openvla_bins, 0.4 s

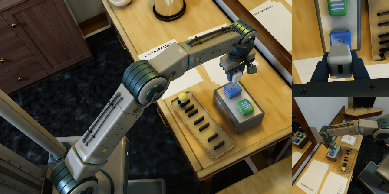R 330 -81 1088, 17 50 85, -90 43 -7, 34. Camera 1152, -17 -50 -85

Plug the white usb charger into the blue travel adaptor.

129 132 133 128 128 128 1
